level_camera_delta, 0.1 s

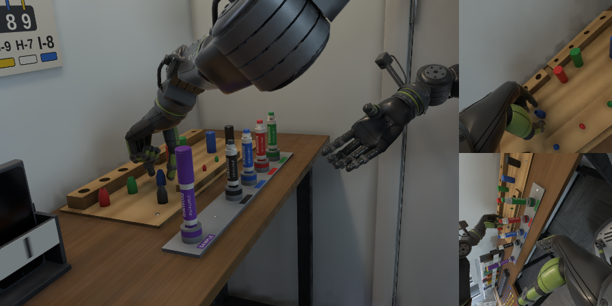R 199 212 743, -67 -8 -74, -49 79 37, 96, tips 15 -12 123, 21 106 124, 4 106 125, -13 107 122, -28 104 102. L -149 272 762, 0 100 1, 85 1 -53, 18, tips 15 -24 125, 15 -70 125, 6 -43 74, -10 -41 66, -21 -39 60. Camera 1045, -2 30 95, 100 6 0

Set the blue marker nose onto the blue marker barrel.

Rt500500500 L499507500500500500499t500500500i500500500m500500500r500500500l500500500
